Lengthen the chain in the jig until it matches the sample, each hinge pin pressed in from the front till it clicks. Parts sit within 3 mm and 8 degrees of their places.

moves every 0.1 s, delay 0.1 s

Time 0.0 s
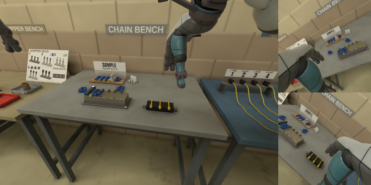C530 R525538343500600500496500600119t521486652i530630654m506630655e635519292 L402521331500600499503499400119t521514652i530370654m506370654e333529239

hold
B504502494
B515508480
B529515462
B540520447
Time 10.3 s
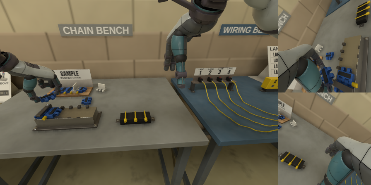C530 R525538343500600500496500600119t521486652i530630654m506630655e635519292 L399573363477596515443499418034t522480653i522407654m509444579e332539241

L521499494501473500500
L521499494501473500500e510491523
L521500494500474500500e512490527
L520503494500474500500e514489529
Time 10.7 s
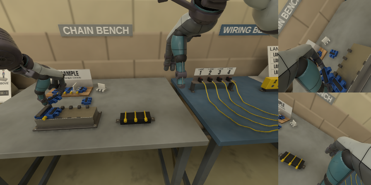C530 R525538343500600500496500600119t521486652i530630654m506630655e635519292 L408573360474596506479500402034t522480653i522407654m509444579e335537248

L518508495500476501500
L512514497500483501500
L507521498499492501500
L502516499
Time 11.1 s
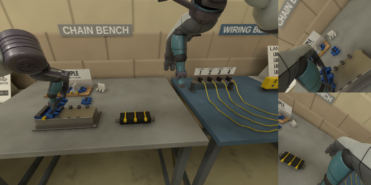C530 R525538343500600500496500600119t521486652i530630654m506630655e634519292 L414577357473596498508501400034t522480653i522407654m509444579e340534259

hold
hold
hold
hold
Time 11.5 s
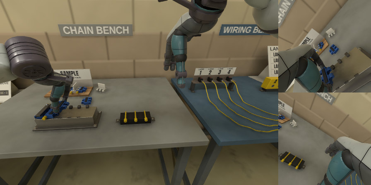C530 R525538343500600500496500600119t521486652i530630654m506630655e635519292 L414580357473596498508500400034t522480653i522407654m509444579e341535260

L500502499
L501504498
L501505498
L501505498
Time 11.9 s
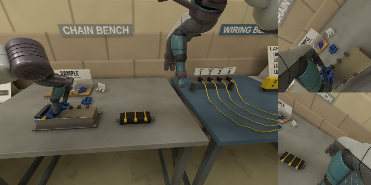C530 R525538343500600500496500600119t521486652i530630654m506630655e635519292 L414581357473596498508500400034t522480653i522407654m509444579e341535260

L501505498
L501505499
L500505500
L500506500
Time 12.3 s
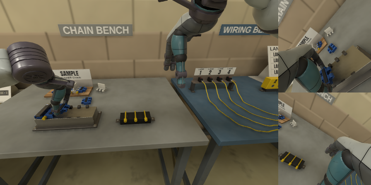C530 R525538343500600500496500600119t521486652i530630654m506630655e635519292 L415583356472596498508500400034t522480653i522407654m509444579e340536260

L500506500
L500506500
L499506500
L498505500
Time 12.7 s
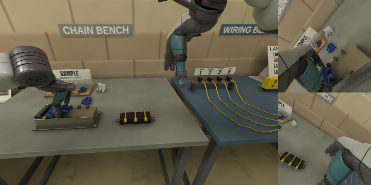C530 R525538343500600500496500600119t521486652i530630654m506630655e635519292 L414586356472596497508500400034t522480653i522407654m509444579e340537260

L499505500
L499505500
hold
L500501500
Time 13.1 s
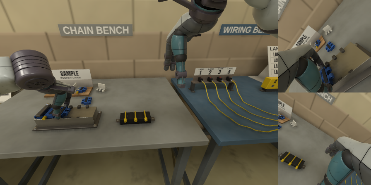C530 R525538343500600500496500600119t521486652i530630654m506630655e635519292 L414588356473596498508500400034t522480653i522407654m509444579e340538259

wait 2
Lt501493499i501507499
Lt501500500i500501500
Lt500501500i500499500
hold
Lt500501500i500499500
L500498501i500499500
L500488501t500505500i500495500m500500501e500493500
L501476504500499499500t500505500i500494500m500501506e503488503
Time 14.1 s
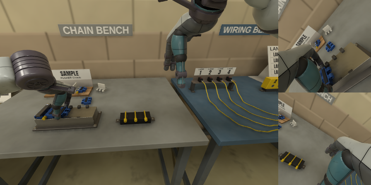C530 R525538343500600500496500600119t521486652i530630654m506630655e635519292 L414588356473596498508500400037t521482653i522404655m509444579e340538260

L504473517501493496500t500503500m500502509e509488514
L507479530501487494500m500502509e516490526
L508490538501485493500m500500507e520494532
L509497542502484492500m500499505e521496531
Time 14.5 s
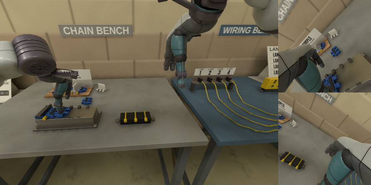C530 R525538343500600500496500600119t521486652i530630654m506630655e635519293 L416579363478597496518500402043t521486653i522399655m509446588e343534266

L509501541503483492500
L509500539504483492500
L509501539504484493500
L509500540505484493500e523500527
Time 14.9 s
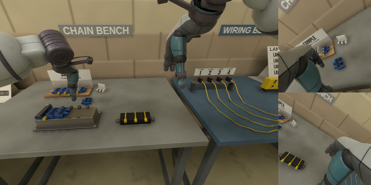C530 R525539343500600500496500600119t521486652i530630654m506630655e635519292 L420579380491599495541499409044t521486653i522399655m509445592e352534278

L509501540506483493500
L509501540506483494500
L509502539506483494500
L510500539507483494500e526501524
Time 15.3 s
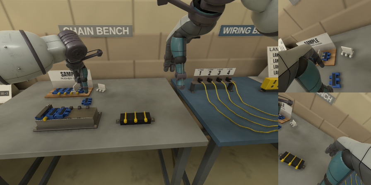C530 R525539343500600500496500600119t521486652i530630654m506630655e635519292 L424579397502600500562499421044t521486653i522399655m509445592e362535290

L510501539507484495500e528499524
L510500539507484496500
L510500539508483496500
L510502538509483496500
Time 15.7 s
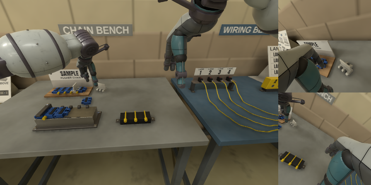C530 R525538343500600500496500600119t521486652i530630654m506630655e635519292 L428578414509599509579499438044t521486653i522399655m509445592e374534300

L510504537509484496500e533506522
L509507534508485497500e532505519
L506514524506490499500e522507512
L503519512503495500500e511508506
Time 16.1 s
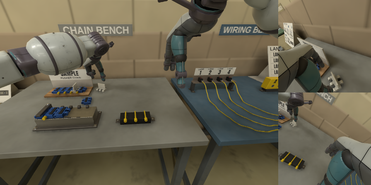C530 R525538343500600500496500600119t521486652i530630654m506630655e635519292 L432580430511597522591499459044t521486653i522399655m509445592e388537310

L500514504502498500500
hold
hold
hold
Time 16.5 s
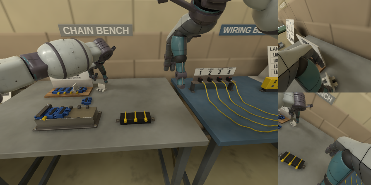C530 R525538343500600500496500600119t521486652i530630654m506630655e635519292 L433585434511596526593500463044t521486653i522399655m509445592e391539312

L501508500
L501517501
L500524501
L500524501
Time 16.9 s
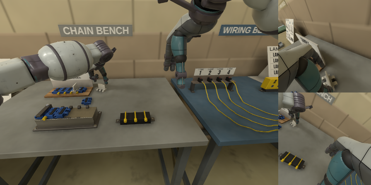C530 R525538343500600500496500600119t521486652i530630654m506630655e635519292 L433588434511596526593500463044t521486653i522399655m509445592e391541312

L500522500
L501520500
L501516500e500504500
L501512500500501500500
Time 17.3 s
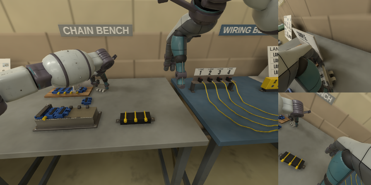C530 R525538343500600500496500600119t521486652i530630654m506630655e635519292 L434598434511596526593500463044t521486653i522399655m509445592e391546312

L500506500
hold
hold
L500501500
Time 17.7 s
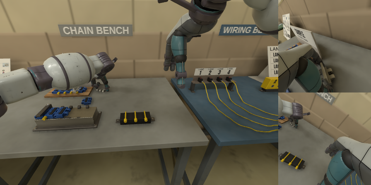C530 R525538343500600500496500600119t521486652i530630654m506630655e635519292 L434601434511596526593500462044t521486653i522399655m509445592e391547312

L500502500
L500502500
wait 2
L500501500t500496500i500504500
L499500500499500501500t500495500i500505500
Li500505500
L500500500501500500500t500496500i500505500
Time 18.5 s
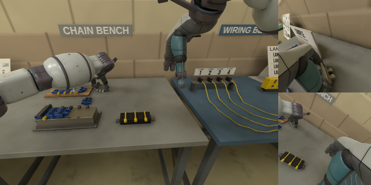C530 R525538343500600500496500600119t521486652i530630654m506630655e635519292 L433601434511596525593500462038t522483653i522403655m509445592e391547312

Lt499496500i500505500
Lt500496500i500501500
Lt500497500i500503500
L500498500t501492499i501508499m500500497
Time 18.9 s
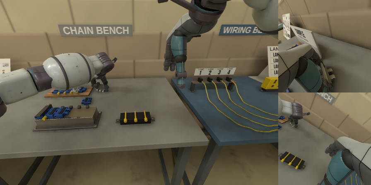C530 R525538343500600500496500600119t521486652i530630654m506630655e635519292 L434601434511596526593500462035t521481653i521405655m509445592e391547312

L500488498t501487498i502514498m500501496
L499476494500502500500t501487498m500500496
L496472480500508500500t501485498i502515498m500500496
L493475466500515500500m500500496e457487474
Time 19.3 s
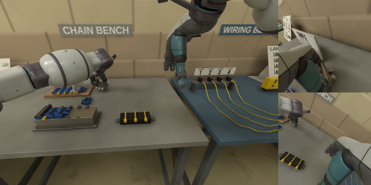C530 R525538343500600500496500600119t521486652i530630654m506630655e635519292 L433595432511596526592500460033t522479653i522406655m509446588e389545311

L491482458500518500500m500500496e450491467
L491487456499519500500m500500496e452496465
L492490456499519500500e455497463
L492490456499519499500m500500496e457498461
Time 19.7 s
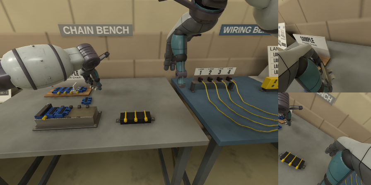C530 R525538343499600500496500600119t521486652i530630654m506630655e635519292 L430587414516596522579501438033t522479653i522407655m509446583e371541298

L492489455499519499500e460499460
L492490455498519499500e463499459
L492488456499519499500m500499498e466497458
L492490456499519499500
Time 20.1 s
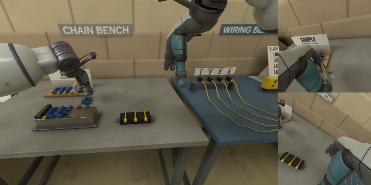C530 R525538343499600500496500600119t521486652i530630654m506630655e635519292 L428583395522596517559501419033t522479653i522407655m509445580e354541282

L492491455499519499500
L492490456499520499500
L492489456499520500500
L492489456499519500500
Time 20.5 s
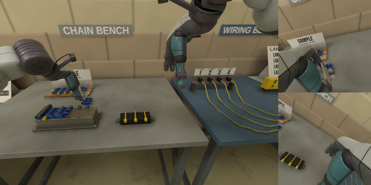C530 R525539343499600500496500600119t521486652i530630654m506630655e635519292 L425579376525596510535501406033t522479653i522407655m509445578e342542264

L493494457499518499500e480499457
L494499461499517499500
L496509474499512499500
L498517488498506499500
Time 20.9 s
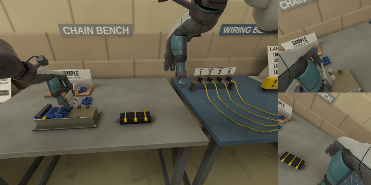C530 R525538343499600500496500600119t521486652i530630654m506630655e635519292 L422576359527596504511501401033t522479653i522407655m509445578e334542247

L499515497
L500505500499501500500
hold
L500499499
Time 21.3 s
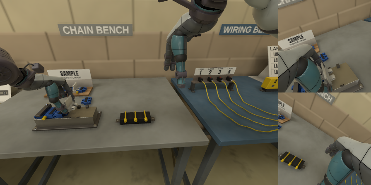C530 R525538343500600500496500600119t521486652i530630654m506630655e635519292 L422581357527596502508500400033t522479653i522407655m509445578e333543243

hold
hold
L500501501
L501503500
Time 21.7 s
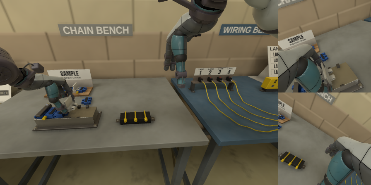C530 R525538343500600500496500600119t521486652i530630654m506630655e635519292 L422581357527596502508500400033t522479653i522407655m509445578e333543243

L502505500
L502505500
L502505500
L501505500
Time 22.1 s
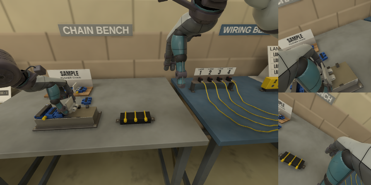C530 R525538343500600500496500600119t521486652i530630654m506630655e635519292 L423583357527596502508500400033t522479653i522407655m509445578e333544243

L501506500
L500505500
L499505500
L498505500
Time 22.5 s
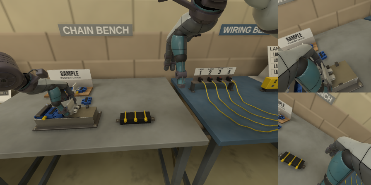C530 R525538343500600500496500600119t521486652i530630654m506630655e635519292 L423585357527596502508500400033t522479653i522407655m509445578e333545244

L498505500
L498505500
L499505501
L499505501
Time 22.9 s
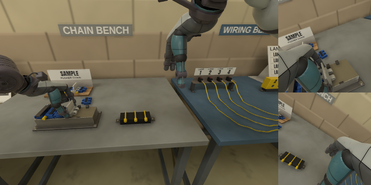C530 R525538343500600500496500600119t521486652i530630654m506630655e635519292 L422587357527596502508500400033t522480653i522407655m509445578e333545243

L499504500
hold
hold
Lt501489499i501511499
L500502501t500496500i500504500
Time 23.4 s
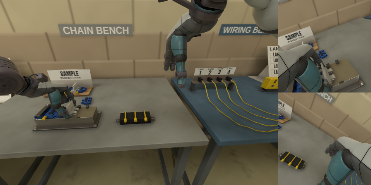C530 R525538343500600500496500600119t521486652i530630654m506630655e635519292 L422588357527596502508500400035t522481653i522407655m509445578e333546243

Lt500501500i500499500
hold
L500502500i500499500
L500499500t499500500i500499500
L500488500t500502500i500496500
L500475501500501500500t500506500i500492500m500501504
L500466504500507501500t500505500i500494500m500501507e501489504
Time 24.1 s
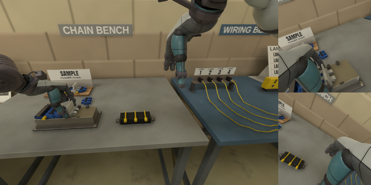C530 R525538343500600500496500600119t521486652i530630654m506630655e635519292 L422585357527596502508500400039t522483653i522403655m509445578e333545243

L501466507500515503500t499502500m500499509e504487510
L501478511500521504500m500500508
L501494513500524504500m500500507
L501504513501525504500t500499500
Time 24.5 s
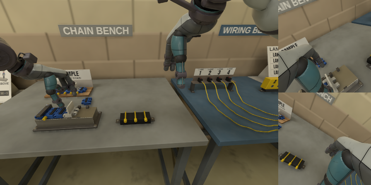C530 R525538343500600500496500600119t521486652i530630654m506630655e635519292 L422574361523597496484500401044t521487653i522398655m509445589e334542247

L500505513501526504500
L501504513502526505500m500500501
L501504512502526505500
L501504512503525504500e510502521
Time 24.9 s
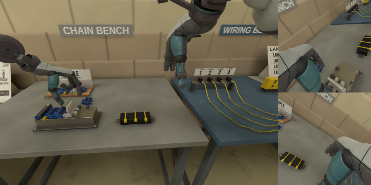C530 R525538343500600500496500600119t521486652i530630654m506630655e635519292 L422576366514599492449500414044t522486653i522398655m509445592e337543255

L501504512503525503500e511499521
L501504512503526503500
L501504512504526503500
L500506512504525503500
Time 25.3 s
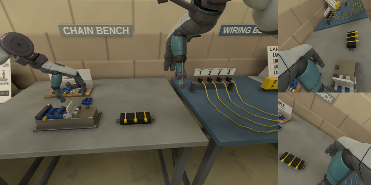C530 R525539343500600500496500600119t521486652i530630654m506630655e635519292 L422578371506600493421500439044t522486653i522398655m509445592e342544264

L500504512504525503500
L501504512504526503500
L501504511504526502500e517501525
L501504511504525501500e517501523
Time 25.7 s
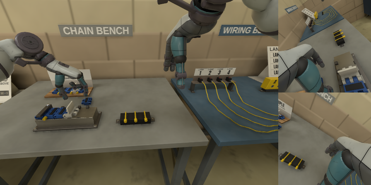C530 R525539343500600500496500600119t521486652i530630654m506630655e635519292 L422580376501600498404500473044t522486653i522398655m509445592e348547274

L500504511504525501500e518502523
L500504512505526501500e520503524
L500505511505526501500e520502523
L500504512504525500500e521502522
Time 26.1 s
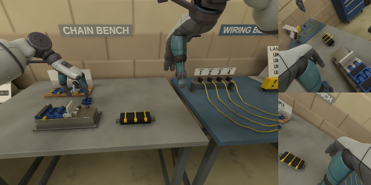C530 R525538343500600500496500600119t521486652i530630654m506630655e635519292 L422581381501600505401501510044t522486653i522398655m509445592e355547283

L499504511504525500500e522501523
L499505511504526500500e523499523
L499505511504526499500
L499505512504525499500
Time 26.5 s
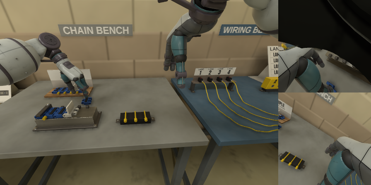C530 R525538343500600500496500600119t521486652i530630654m506630655e635519292 L421583386506599511411501546044t522486653i522398655m509445592e364548292

L499504512503525499500
L499504512503525498500
L500505512503525498500e529494521
L499505512503525498500e529487520
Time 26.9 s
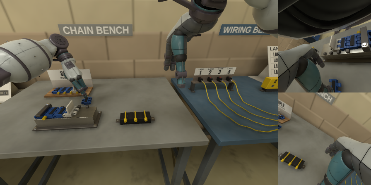C530 R525538343500600500496500600119t521486652i530630654m506630655e635519292 L421584391516598512434501575044t522486653i522398655m509445592e375548301

L499504512502524498500e530476518
L499505511502521498500e528469516
L499505510502518499500e528463513
L498507508502516499500e528466512
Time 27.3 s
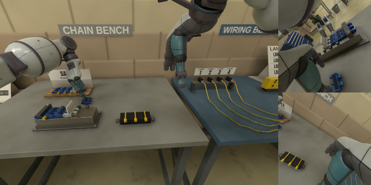C530 R525538343500600500496500600119t521486652i530630654m506630655e635519292 L421587396524597509463501593044t522486653i522398655m509445592e386540309

L498512506502512499500e521483510
L499518504501507500500
L499515502
hold
